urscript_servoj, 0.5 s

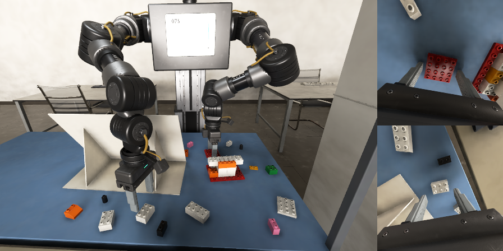R joints 80 5 -118 50 -61 10 -109, 621 -155 70, 0 0 -100, 93 -36 0, 62. L joints 69 5 -123 112 -65 -32 110, 299 84 17, 0 0 -100, 100 7 0, 78. Torso joints 856. Base. Camera 996 -26 436, -92 1 -38, 2 100 -2
servoj([1.3951, 0.0951, -2.0589, 0.8741, -1.0637, 0.1725, -1.9022]) # right
rq_move(111) # right
servoj([1.2108, 0.0906, -2.1433, 1.9529, -1.1272, -0.5518, 1.9145]) # left
rq_move(74) # left
set_torso([0.856])
set_base([0.000, 0.000, 0.0000])

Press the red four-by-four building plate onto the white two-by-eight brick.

servoj([1.2011, 0.0936, -2.1451, 1.9405, -1.1179, -0.5539, 1.9024]) # left
set_base([0.000, 0.000, -0.0002])
